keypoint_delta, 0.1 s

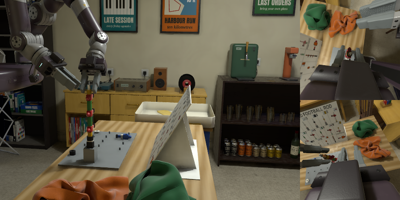R -249 150 981, 77 61 -17, -22 0 -98, 26. L -219 179 1073, -7 77 -64, -99 0 11, 33. Base. Camera 466, 0 20 98, 100 -2 0

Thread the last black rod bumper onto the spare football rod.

R500500500500500500500500500 L502498509 B500500500
